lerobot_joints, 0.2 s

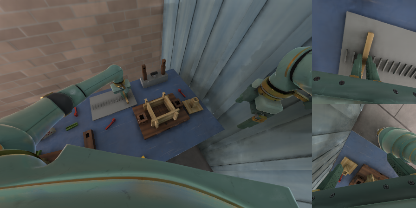R joints 58 61 -48 128 134 -137 31, 363 -279 262, 0 0 -100, -98 17 0, 110. L joints 51 35 -56 67 86 -98 91, 524 304 32, 0 0 -100, -60 80 0, 11. Torso joints 392. Base. Camera 118 12 615, 54 9 -84, 17 -99 0
{"right_j1.pos": 58.5, "right_j2.pos": 60.9, "right_j3.pos": -47.9, "right_j4.pos": 128.2, "right_j5.pos": 133.8, "right_j6.pos": -136.8, "right_j7.pos": 31.3, "right_grip.pos": 100, "left_j1.pos": 51.0, "left_j2.pos": 34.6, "left_j3.pos": -55.7, "left_j4.pos": 67.4, "left_j5.pos": 85.7, "left_j6.pos": -98.2, "left_j7.pos": 91.0, "left_grip.pos": 10, "t1.pos": 391.8, "forward.pos": 0.0, "left.pos": 0.0, "turn_left.pos": 0.0}

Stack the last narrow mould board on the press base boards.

{"right_j1.pos": 58.5, "right_j2.pos": 60.9, "right_j3.pos": -47.9, "right_j4.pos": 128.3, "right_j5.pos": 133.8, "right_j6.pos": -136.7, "right_j7.pos": 31.3, "right_grip.pos": 100, "left_j1.pos": 52.6, "left_j2.pos": 36.7, "left_j3.pos": -55.6, "left_j4.pos": 72.5, "left_j5.pos": 89.4, "left_j6.pos": -103.2, "left_j7.pos": 93.4, "left_grip.pos": 0, "t1.pos": 391.9, "forward.pos": 0.3, "left.pos": 0.0, "turn_left.pos": 0.0}
